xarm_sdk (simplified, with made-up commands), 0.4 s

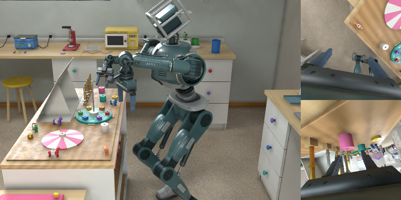R 299 -430 76, 56 61 -57, -73 68 1, 60. L 500 344 254, 0 0 -100, 0 -100 0, 110. Base. Camera 1171 1700 887, -47 -80 -38, -86 51 0
right.set_servo_cartesian([299.0, -429.9, 75.7, 179.1, 55.5, -133.7])
right.set_gripper_position(465)
left.set_servo_cartesian([500.2, 344.1, 254.4, -180.0, 0.0, 0.0])
left.set_gripper_position(850)
base.move(0.0, 0.0, 0.0)

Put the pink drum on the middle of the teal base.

right.set_servo_cartesian([302.2, -432.9, 72.3, 180.3, 55.3, -132.2])
left.set_servo_cartesian([500.2, 344.0, 255.0, -180.0, 0.0, 0.0])
base.move(0.0, 0.1, 0.0)
